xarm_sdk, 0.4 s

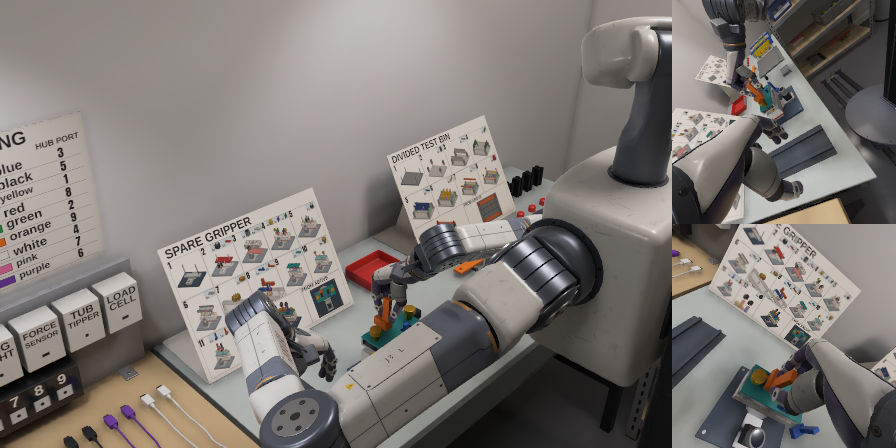R 479 26 151, 0 6 -100, 100 0 0, 6, tips 19 30 124, 19 57 125, 6 45 62, -10 43 56, -22 42 51. L 415 297 168, 0 0 -100, -8 100 0, 67, tips 15 -6 124, 24 -88 126, 7 -88 126, -10 -40 66, -22 -39 59. Base. Camera -325 947 1059, 63 -60 -50, -69 -72 0
right.set_servo_cartesian([479.5, 26.2, 151.4, -180.0, -3.7, 89.9])
right.set_gripper_position(50)
right.move_thumb(19.4, 30.5, 123.9)
right.move_index(18.5, 57.4, 125.3)
right.move_middle(6.3, 44.9, 62.4)
right.move_ring(-9.9, 42.8, 56.2)
right.move_little(-21.8, 41.6, 51.2)
left.set_servo_cartesian([415.4, 297.0, 168.0, -179.9, 0.0, -175.1])
left.set_gripper_position(595)
left.move_thumb(15.0, -5.8, 124.3)
left.move_index(24.0, -87.9, 125.5)
left.move_middle(6.7, -88.1, 125.6)
left.move_ring(-9.7, -40.5, 65.7)
left.move_little(-21.7, -38.7, 59.3)
base.move(0.0, 0.0, 0.0)

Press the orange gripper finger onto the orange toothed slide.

right.set_servo_cartesian([481.0, 25.6, 147.0, -181.3, -2.3, 87.5])
right.set_gripper_position(0)
right.move_thumb(20.5, 52.5, 115.9)
right.move_index(19.8, 35.8, 115.6)
right.move_middle(6.3, 44.9, 62.3)
right.move_ring(-10.0, 43.1, 56.1)
right.move_little(-21.2, 40.7, 51.8)
left.set_servo_cartesian([415.1, 297.0, 168.1, -179.9, 0.0, -175.1])
left.set_gripper_position(596)
left.move_thumb(15.1, -5.9, 124.4)
left.move_index(23.9, -88.3, 125.5)
left.move_middle(6.6, -88.6, 125.6)
left.move_ring(-9.8, -40.5, 65.9)
left.move_little(-21.5, -38.7, 59.3)
